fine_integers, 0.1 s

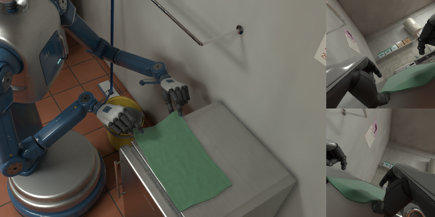R 569 -87 887, 80 -23 -56, 45 -38 81, 38, tips 21 25 177, 21 107 178, 9 61 106, -14 57 94, -30 56 85. L 726 61 884, 44 -71 -55, -39 40 -83, 37, tips 22 -26 176, 21 -108 178, 9 -62 105, -14 -57 94, -30 -55 85. Camera 846 -1044 2176, -11 65 -75, 98 22 4
56932,-8749,88661,19915,11454,8474,3750,2147,2538,17663,2137,10700,17835,905,6136,10551,-1401,5717,9367,-3014,5564,8470,72628,6094,88446,-8624,24556,-13726,3746,2159,-2579,17641,2149,-10750,17812,887,-6160,10540,-1405,-5729,9379,-3028,-5535,8455

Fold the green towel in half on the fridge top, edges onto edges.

56892,-8680,88823,19909,11444,8487,3741,2144,2553,17664,2131,10669,17834,904,6143,10570,-1406,5725,9314,-2971,5567,8467,72580,6119,88648,-8615,24547,-13744,3773,2156,-2602,17639,2150,-10798,17815,886,-6167,10559,-1418,-5721,9337,-2988,-5538,8452
